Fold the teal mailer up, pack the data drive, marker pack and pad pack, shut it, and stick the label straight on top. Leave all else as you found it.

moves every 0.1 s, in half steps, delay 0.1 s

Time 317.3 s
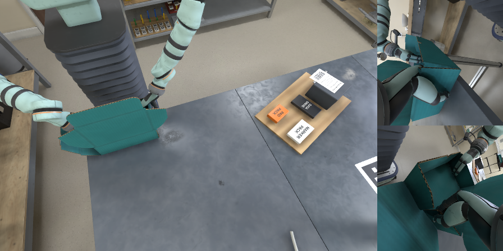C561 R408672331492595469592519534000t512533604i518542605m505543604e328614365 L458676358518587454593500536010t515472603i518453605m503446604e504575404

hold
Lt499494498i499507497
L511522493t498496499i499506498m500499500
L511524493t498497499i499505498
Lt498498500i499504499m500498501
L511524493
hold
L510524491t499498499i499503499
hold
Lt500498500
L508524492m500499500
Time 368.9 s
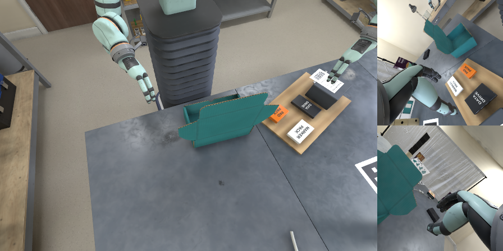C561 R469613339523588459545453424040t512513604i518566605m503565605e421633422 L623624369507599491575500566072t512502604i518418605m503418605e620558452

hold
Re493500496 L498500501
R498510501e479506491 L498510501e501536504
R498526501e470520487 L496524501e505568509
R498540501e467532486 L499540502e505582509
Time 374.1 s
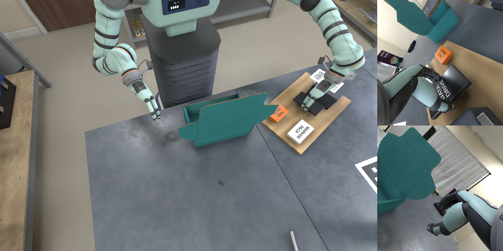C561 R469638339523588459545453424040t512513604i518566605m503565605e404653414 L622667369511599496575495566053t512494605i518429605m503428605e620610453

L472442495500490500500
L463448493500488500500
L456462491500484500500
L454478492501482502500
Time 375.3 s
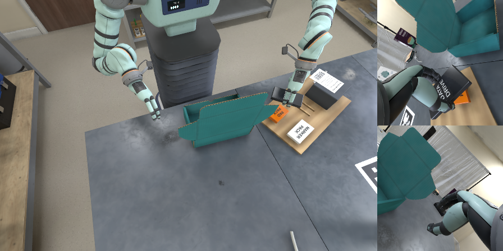C561 R469638339523588459545453424040t512513604i518566605m503565605e404653415 L590651365512599501536494593053t512494605i518429605m503428605e622600453

L426494495501472502500
L424494494501470502500
L423496490498472501500
L421496484498474501500
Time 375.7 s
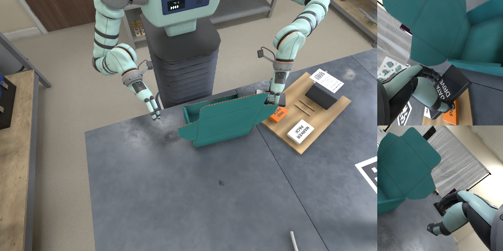C561 R469638339523588459545453424040t512513604i518566605m503565605e404653414 L573650363511599504514495599053t512494605i518429605m503428605e619605444

L416498481500476500500
L412498480500476500500
L414500480500476500500
L418502481500478500500
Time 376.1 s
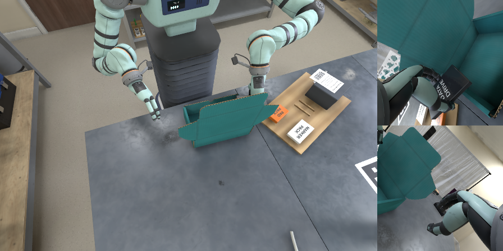C561 R469638339523588459545453424040t512513604i518566605m503565605e404653414 L555651358510599506495495600053t512494605i518429605m503428605e609611428

L427504482500478500500
L438506486500480500500
L452508490498482501500
L465514495498484501500
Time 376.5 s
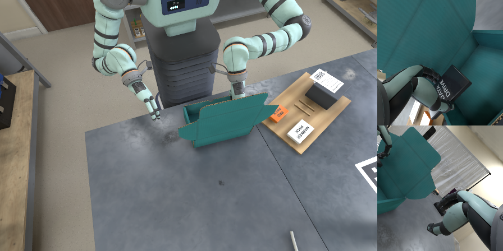C561 R469638339523588459545453424040t512513604i518566605m503565605e404653415 L540653354509599508479494598053t512494605i518429605m503428605e596614414

L477534498
L485552500500498500500
L494556500
L499556502
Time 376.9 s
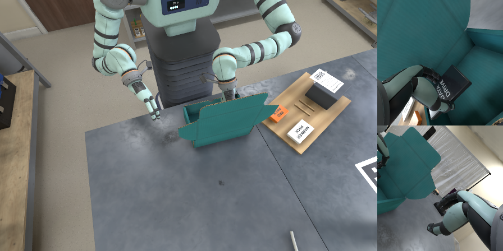C561 R469638339523588459545453424040t512513604i518566605m503565605e404653415 L535662353509599508473495596053t512494605i518429605m503428605e589619411

L501554504
L501548502
L501526502t503477497i498516499m501508500
L501506504
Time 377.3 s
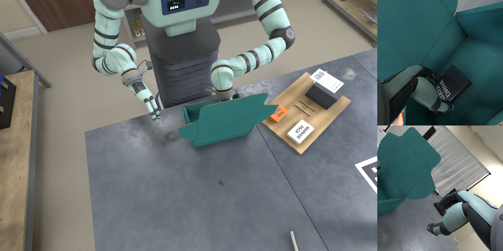C561 R469638339523588459545453424040t512513604i518566605m503565605e404653415 L535674353509599508473495596053t512494605i518429605m503428605e587625414

hold
hold
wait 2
L502496501t500477497i500516498
hold
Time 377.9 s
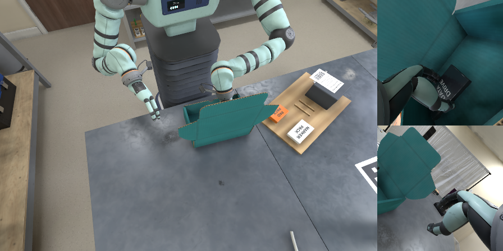C561 R469638339523588459545453424040t512513604i518566605m503565605e404653415 L535675353509599508473495596052t514494605i517429606m504428606e587625414

hold
L501496504
hold
hold
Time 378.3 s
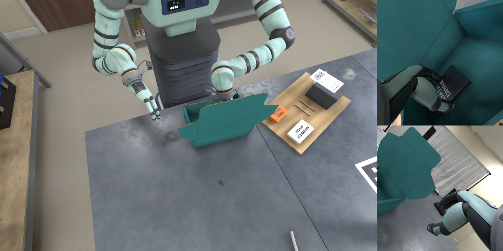C561 R469638339523588459545453424040t512513604i518566605m503565605e404653415 L535675353509599508473495596052t513494605i518429605m504428606e587625414

L501498502
L501502502
L501504502
L502504499
L502504499499498502500
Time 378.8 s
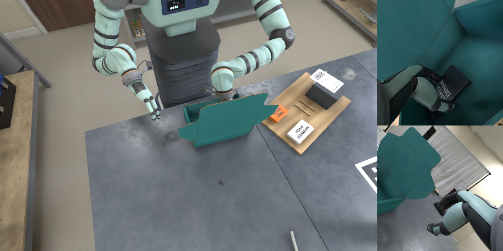C561 R469638339523588459545453424040t512513604i518566605m503565605e404653415 L535676353509599508473495596052t513494605i518429605m504428606e587626415

hold
L501496502500500500500
L501496502
hold
Lt500476497
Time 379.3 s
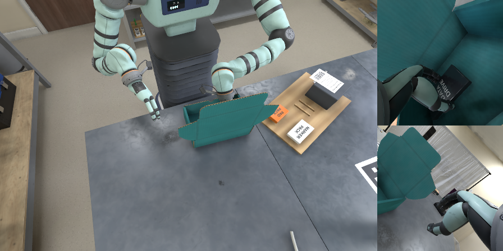C561 R469638339523588459545453424040t512513604i518566605m503565605e404653415 L535676353508599507473495596052t513494605i518429605m504428606e587626415

hold
hold
L501494502t500483498i500511499m500505499
L501486502t500495500i500503500m500502500
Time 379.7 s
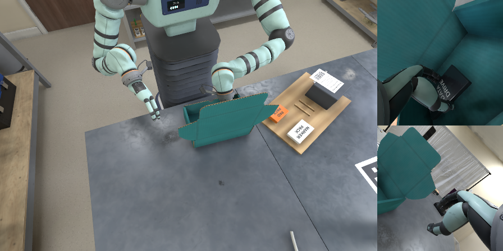C561 R469638339523588459545453424040t512513604i518566605m503565605e404653415 L535676353508599507473495596052t512494605i518429605m504428606e587626415

L501460502t501501500i500499500m500499500
L501434502t501501500i500499500m500499500
L501428502t500501500i500498500m500498500
L501432504t500502500i500498500m500497500
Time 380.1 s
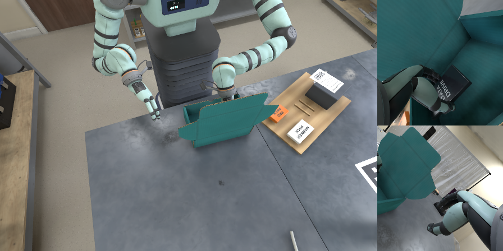C561 R469638339523588459545453424040t512513604i518566605m503565605e404653415 L535668353508599507473495596056t513496605i518427605m504427606e588624414

L503444503t500506500i500494500m500494500
L507458502t500509500i500490500m500490500
L521470509500494500500m500492499
L538478517500490500500t500504500
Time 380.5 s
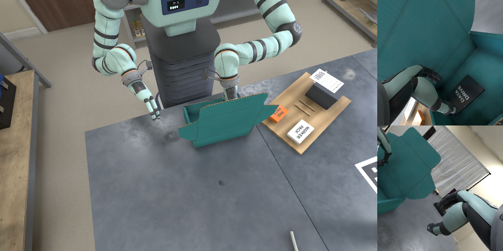C561 R469638339523588459545453424040t512513604i518566605m503565605e404653415 L536656353508599507473495596068t513501605i518421606m504421606e590619412

L560484523500490500500e545482527
L578484529498490501500
L590488527498490499500
L593492523499488498500
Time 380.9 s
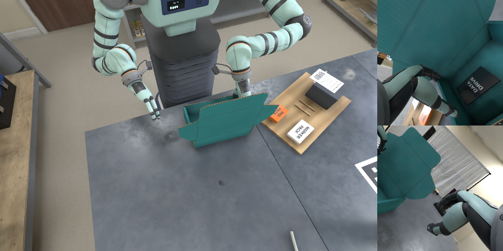C561 R469638339523588459545453424040t512513604i518566605m503565605e404653415 L549653357507600507466496594076t513505605i518416605m504416605e599615418

L586494512500486500500
L579498500500486500500
L578500489498486499500
L576500484498486499500
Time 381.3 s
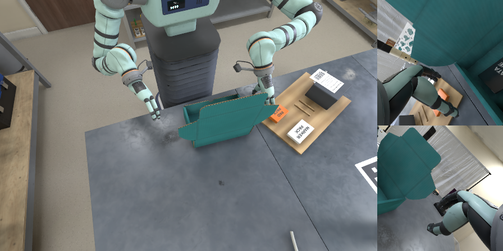C561 R469638339523588459545453424040t512513604i518566605m503565605e404653415 L568652360506600507457497590076t513505605i518416605m504416605e610612429

L576502475498486499500
L573504472498486501500
L565506472498486501500
L561506471498488499500
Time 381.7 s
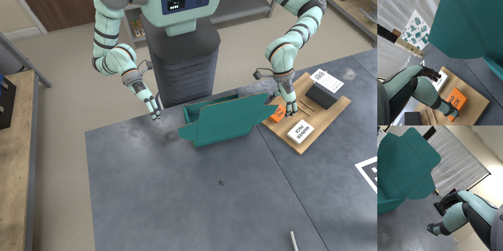C561 R469638339523588459545453424040t512513604i518566605m503565605e404653415 L585653355505600506447497585076t513505605i518416605m504416605e613610434

L554508471498490499500
L550512472498490499500
L548516470498490499500
L544518470498490499500
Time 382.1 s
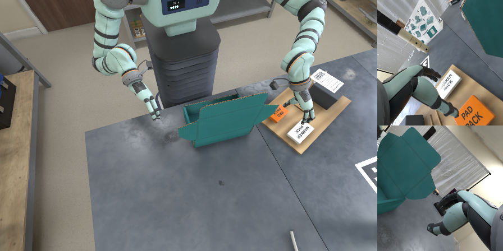C561 R469638339523588459545453424040t512513604i518566605m503565605e404653415 L598656348505600506440498580076t513505605i518416605m504416605e612610433

L541520468498490499500
L537520469498492499500
L522510482498496499500
hold
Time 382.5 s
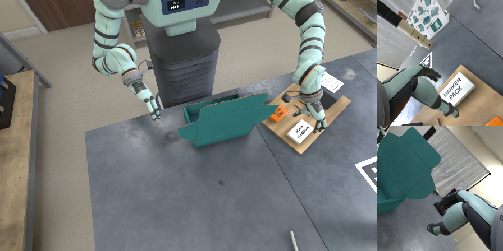C561 R469638339523588459545453424040t512513604i518566605m503565605e404653415 L608661341505600506434499575076t513505605i518416605m504416605e609612428

hold
hold
L498498501
hold
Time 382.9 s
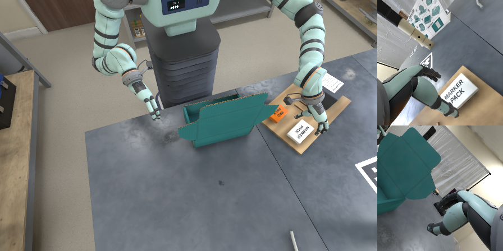C561 R469638339523588459545453424040t512513604i518566605m503565605e404653415 L609661340505600505434500575076t513505605i518416605m504416605e609612428

L498502501
L498512501
L500520500
L499524498
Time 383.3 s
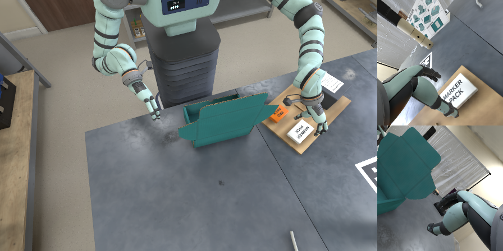C561 R469638339523588459545453424040t512513604i518566605m503565605e404653415 L609663339505600505434500575076t513505605i518416605m504416605e608613428

L499526498
L499526498498498501500
L499524498
L500522500
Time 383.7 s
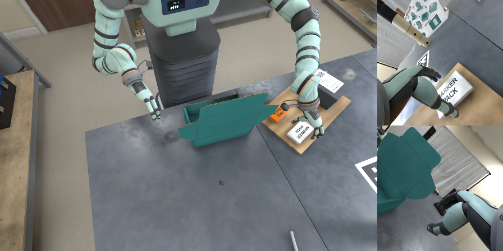C561 R469638339523588459545453424040t512513604i518566605m503565605e404653415 L609669339505600505433500575076t513505605i518416605m504416605e606616427

L500514500
hold
L499498502
hold
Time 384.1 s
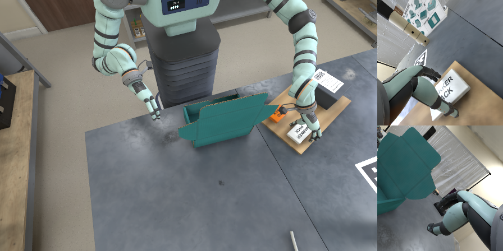C561 R469638339523588459545453424040t512513604i518566605m503565605e404653415 L609673338505600504433500574076t513505605i518416605m504416605e605617427

L499498502
hold
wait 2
L498498501
hold
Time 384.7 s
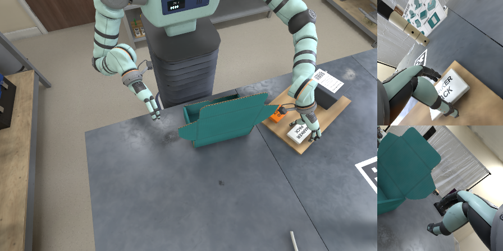C561 R469638339523588459545453424040t512513604i518566605m503565605e404653415 L609674338505600504433500574076t513505605i518416605m504416605e605617427

L499496502
hold
Lt500497500i500503500m500503500
Lt500495500i500505500m500505500
Lm500505500
Lt500496500i500504500m500505500
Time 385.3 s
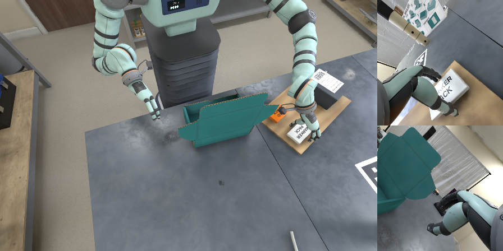C561 R469638339523588459545453424040t512513604i518566605m503565605e404653415 L609674338505600504433500574073t513504605i518418606m504417605e605617427

Lt500496500i500504500m500505500
Lt500496500i500504500m500505500
Lt500496500i500504500m500505500
Lt500496500i500504500m500505500
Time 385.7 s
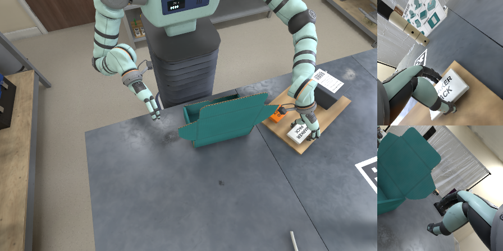C561 R469638339523588459545453424040t512513604i518566605m503565605e404653415 L609674338505600504433500574062t513499605i518424605m504424605e605617427

Lt500496500i500504500m500505500
Lt500501500i500504500m499500500
Lt500499500i500501500m499500500
Lt500491500i500504500m500502500
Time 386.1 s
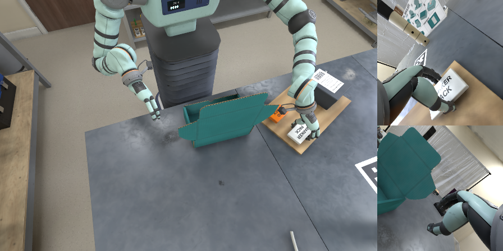C561 R469638339523588459545453424040t512513604i518566605m503565605e404653415 L609674338505600504433500574056t513497605i518428605m503428605e605617427

Lt500483499i500508499m501505499
Lt501479498i500512499m501507499
Lm500507499
L499492502t501480498i499513499m500509499
L499472502
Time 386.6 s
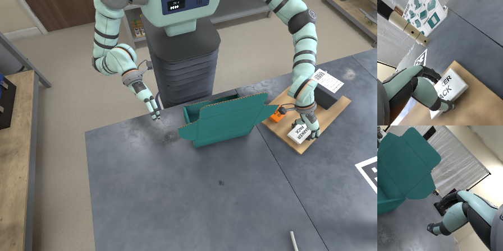C561 R469638339523588459545453424040t512513604i518566605m503565605e404653415 L609674338505600504433500574053t513494605i518429605m504428605e605617427

L499450502e512476499
L496448507500504500500t501480498
L490456515500508500500
L480464532500510500500
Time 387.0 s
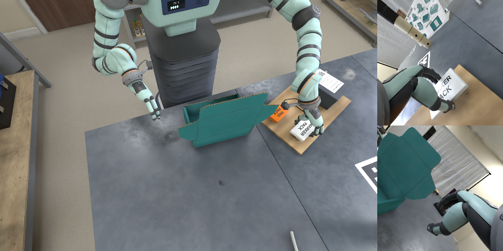C561 R469638339523588459545453424040t512513604i518566605m503565605e404653415 L608666339505600504434500575052t513494605i518429605m503429605e608614427

L469466548500510500500
L465468553500512500500
L461474554501512502500
L455474549502514501500
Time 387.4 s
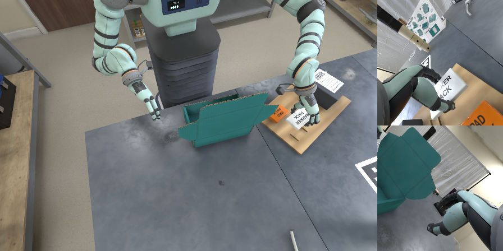C561 R469638339523588459545453424040t512513604i518566605m503565605e404653415 L602659348506600503441501581052t513494605i517429605m503429605e613611435

L448474545502516501500
L439476541502514499500
L429476538502514499500
L425478530501516502500e497496490
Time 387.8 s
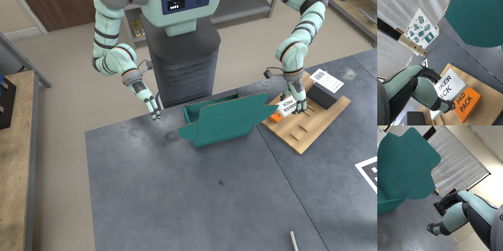C561 R469638339523588459545453424040t512513604i518566605m503565605e404653415 L591654358506600503450501586052t513494605i517429605m503429605e616610440

L425484522501518502500
L425490514502516501500
L427494507500512500500
L423498498500510500500
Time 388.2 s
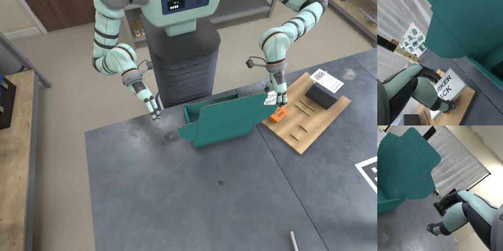C561 R469638339523588459545453424040t512513604i518566605m503565605e404653415 L574650362506600502461500592052t513494605i517429605m503429605e614610437

L416500487501508502500
L414500482501506502500
L416500479500506500500
L421504478500506500500
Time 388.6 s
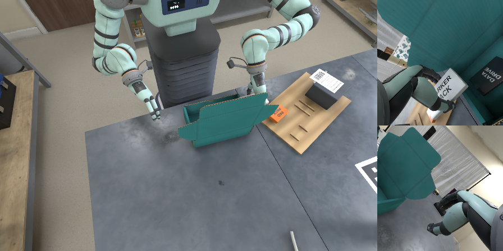C561 R469638339523588459545453424040t512513604i518566605m503565605e404653415 L556651360506600502467500594052t513494605i517429605m503429605e606615426

L428506480500506500500
L441506483498506501500
L455510487498506501500
L469522492
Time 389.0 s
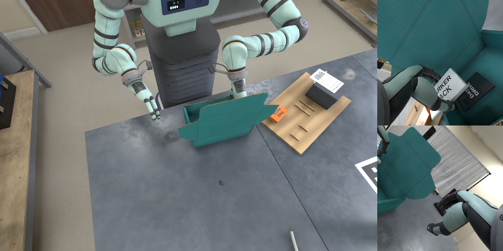C561 R469638339523588459545453424040t512513604i518566605m503565605e404653415 L542653355507600502470500596052t513494605i517429605m503429605e594618415

L480538495501502502500
L489550497
L496554499e494518508
L499554502
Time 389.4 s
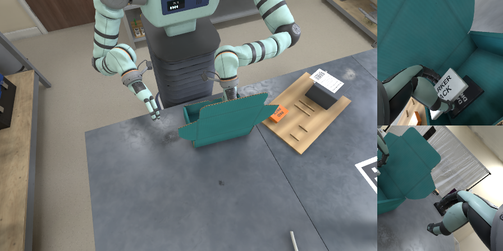C561 R469638339523588459545453424040t512513604i518566605m503565605e404653415 L535662353506600503473499596052t513494605i517429605m503429605e590623414

L501548504
L501528504
hold
hold
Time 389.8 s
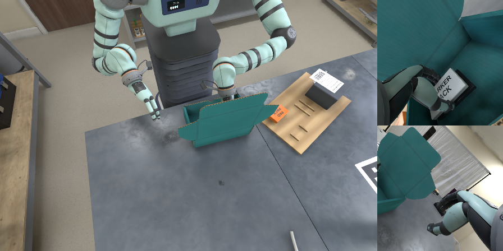C561 R469638339523588459545453424040t512513604i518566605m503565605e404653415 L535672353506600502473499596052t513494605i517429605m503429605e589626416

hold
hold
hold
L502496501
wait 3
L501502502
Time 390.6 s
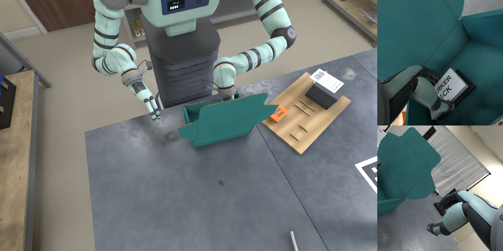C561 R469638339523588459545453424040t512513604i518566605m503565605e404653415 L535672353506600502473500596052t513494605i517429605m503429605e589626416

L499506502498502499500
L499506502
L499506502
hold
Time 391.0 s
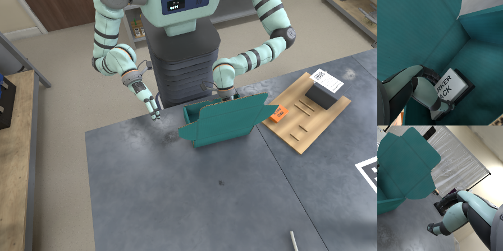C561 R469638339523588459545453424040t512513604i518566605m503565605e404653415 L535673353507600501474501596052t513494605i517429605m503429605e588627417

L501496502
hold
hold
hold
